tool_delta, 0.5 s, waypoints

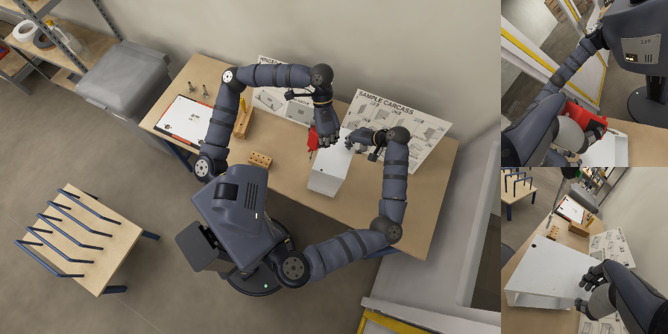R 321 988 495, 0 100 0, -72 0 69, 21, tips 15 29 124, 21 64 125, 4 65 125, -13 66 122, -28 68 109. L 147 803 451, -1 100 4, -22 -4 98, 29, tips 36 -26 123, 16 -73 125, 4 -66 124, -12 -62 121, -28 -83 110. Base. Camera 1282, -10 91 40, 99 11 0

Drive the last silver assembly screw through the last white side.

R501500500500500500499t500500500i500500500m500500500r500500500l500500500 L460460500501499500485t497457479i503529491m500511495r500500500l500500500 B500500500
